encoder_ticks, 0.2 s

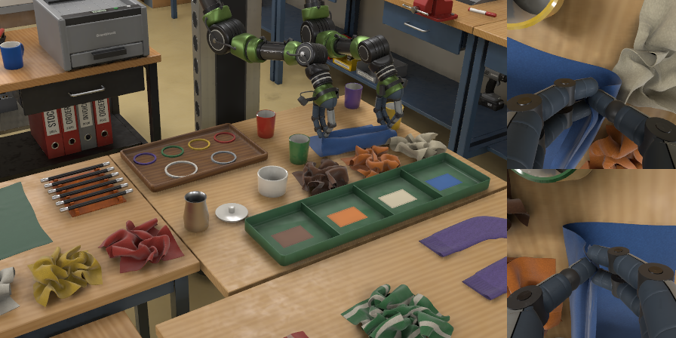R joints -30 28 72 -19 -57 -154, 655 76 65, 11 2 -99, -98 -14 -11, 0, tips 0 -5 145, 12 5 147, -12 6 145. L joints 6 15 91 -11 -61 -164, 646 297 60, 11 2 -99, 93 35 11, 0, tips 0 6 143, 12 -3 144, -12 -6 146. Torso joints 626. Base. Camera 2314 -736 1003, -81 29 -50, 32 95 1
1702,2368,2872,1836,1396,299,0,0,-5,145,12,5,147,-12,6,145,2112,2222,3083,1919,1354,188,0,0,6,143,12,-3,144,-12,-6,146,626,0,0,2048

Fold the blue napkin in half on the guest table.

1693,2343,2897,1825,1379,322,0,0,15,134,12,-11,139,-12,-7,139,2115,2204,3097,1934,1351,167,0,0,-10,134,12,5,139,-12,9,139,626,0,0,2048
